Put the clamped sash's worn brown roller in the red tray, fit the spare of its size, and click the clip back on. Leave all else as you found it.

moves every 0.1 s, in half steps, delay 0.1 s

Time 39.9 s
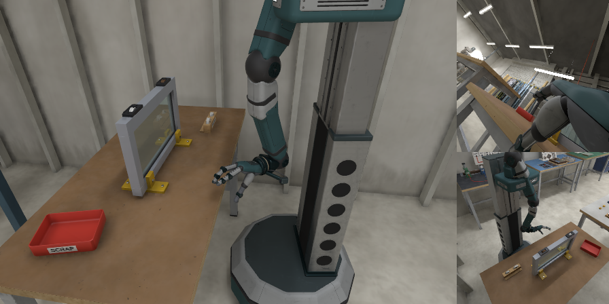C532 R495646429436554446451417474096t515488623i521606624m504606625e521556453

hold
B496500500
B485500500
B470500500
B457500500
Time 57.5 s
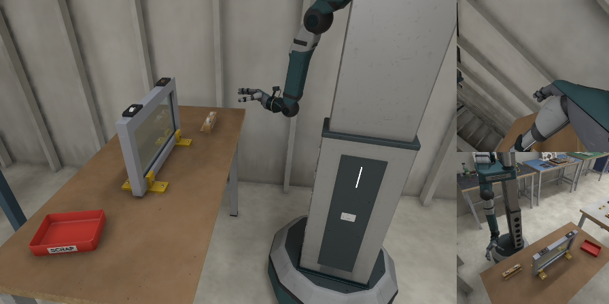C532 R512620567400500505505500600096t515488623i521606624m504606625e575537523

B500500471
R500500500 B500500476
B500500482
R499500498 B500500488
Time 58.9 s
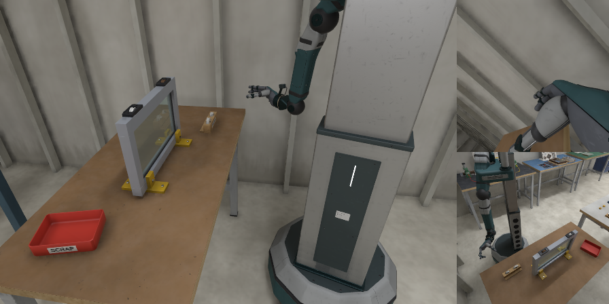C532 R521620576401500515515500599081t515488623i517606624m504563612e581537527

hold
Rm500498493
Rm500499495
R497498502
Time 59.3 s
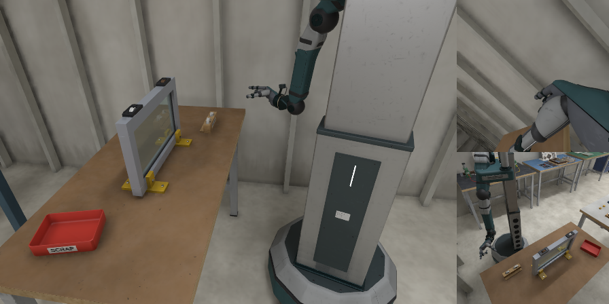C532 R521620576401500515515500599072t515488623i516605624m506544578e581537527

R485490516501500502500
R462474540505500504500
R439454566507500507500
R424434582509500509500
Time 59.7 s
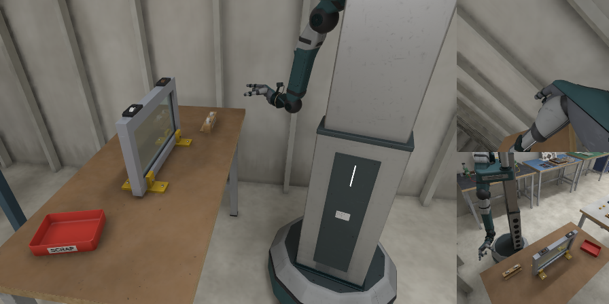C532 R517618580401499515515499599072t515488623i516606624m506543574e581537527

R422418583509500509500
R500500500500500500500
hold
hold
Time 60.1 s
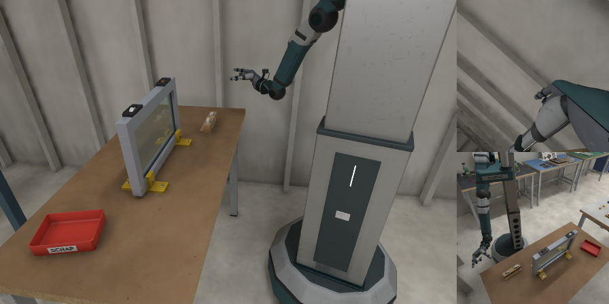C532 R506608591401494515515495599071t515488623i516606624m506543574e581537527

hold
hold
hold
R502494499e498494501
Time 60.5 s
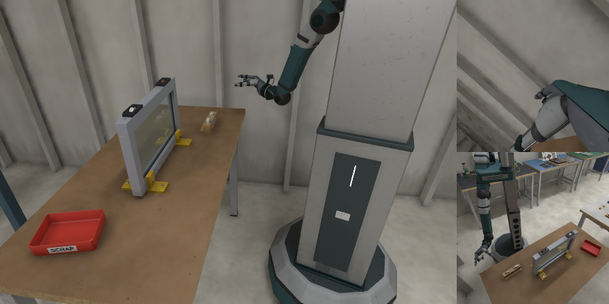C532 R509611589401495515515496599072t515488623i516606624m506543574e581537527

R502482499e498480501
R500470500e500470500
R500468500e502470499
R502480499e503482498
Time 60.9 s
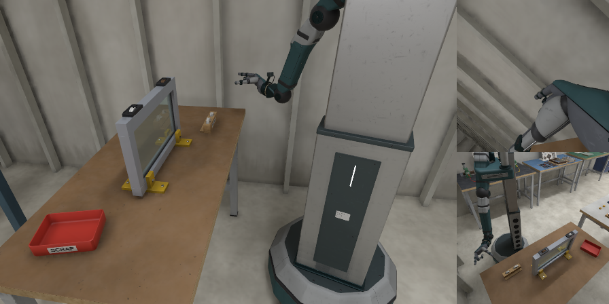C532 R509607589401495515515496599072t515488623i516606624m506543574e581534527

hold
R500500500
hold
hold
